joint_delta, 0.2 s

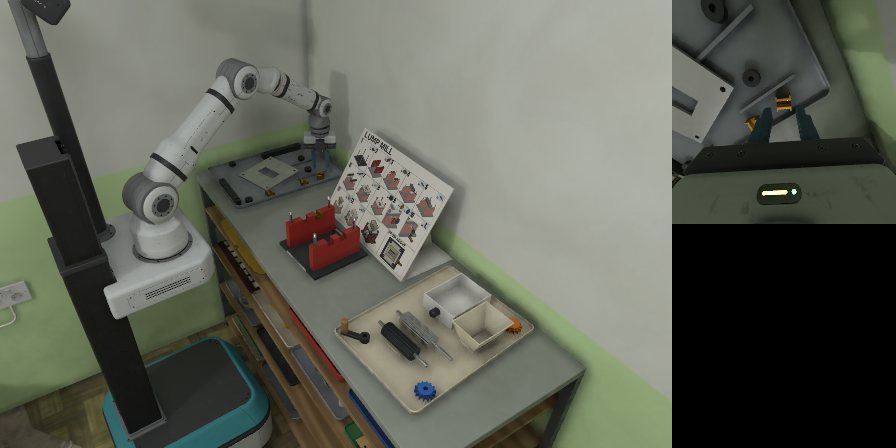R joints -14 50 76 0 54 -44, 692 156 63, 0 0 -100, 85 -53 0, 34. Torso joints 493. Base. Camera -183 -1237 1018, 45 66 -60, 83 -56 0

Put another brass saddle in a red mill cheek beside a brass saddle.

R500524505500472500498
